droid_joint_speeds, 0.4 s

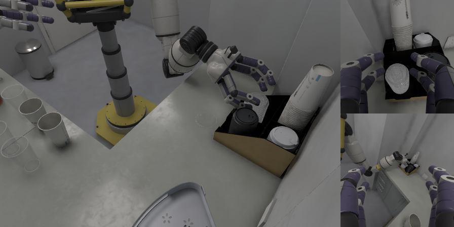R joints 56 44 -24 119 116 -67 45, 568 -116 425, 4 96 -27, 92 7 37, 202, tips 29 -117 235, 29 116 235, -29 116 235, -29 -116 235. L joints 27 3 8 118 -36 -83 100, 792 667 157, 63 68 -37, 67 -72 -18, 87, tips 29 56 234, 29 -56 235, -29 -56 235, -29 57 234. Torso joints 619. Camera 1418 259 813, -65 6 -76, 11 99 -2

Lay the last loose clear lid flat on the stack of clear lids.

[0.00, 0.00, 0.00, 0.00, 0.00, 0.00, 0.00, 0.00, 0.000, 0.000, 0.000, 0.000, 0.000, 0.000, 0.000, 0.000, 0.000, 0.000, 0.000, 0.000, -0.08, -0.08, -0.12, 0.30, -0.11, -0.21, -0.08, 0.53, 0.000, 0.014, -0.001, 0.000, -0.014, 0.000, 0.000, -0.015, 0.000, 0.000, 0.014, 0.000, 0.000]
